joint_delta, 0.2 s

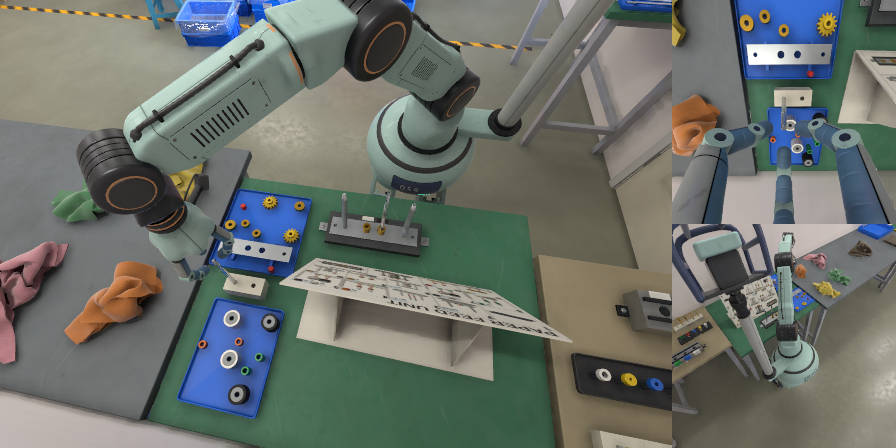R joints 43 35 60 8 77 -104, 445 -405 956, 0 0 -100, 51 86 0, 29, tips 0 -23 147, 20 11 146, -20 11 147. Torso joints 155. Base. Camera 617 -118 1484, -47 -11 -88, -18 98 -3

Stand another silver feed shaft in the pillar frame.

R499506523501471496501t500500500i500500500m500501500
